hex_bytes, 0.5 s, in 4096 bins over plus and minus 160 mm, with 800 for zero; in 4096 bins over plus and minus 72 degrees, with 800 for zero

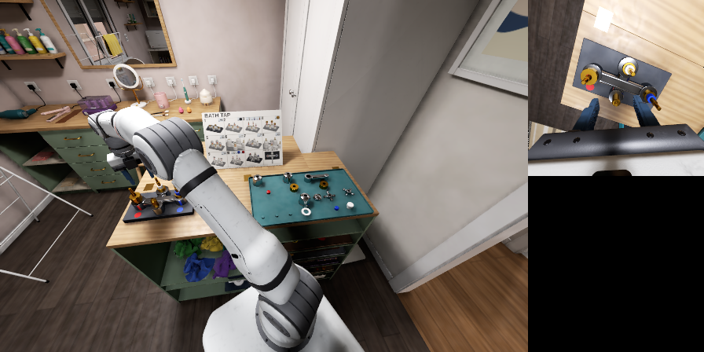R -471 476 506, 1 100 0, 82 0 57, 56. Base. Head -31 43. Camera 657, 0 68 74, 100 0 0

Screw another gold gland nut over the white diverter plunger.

5B3C8F8DB8067FE5B675F800800800800800
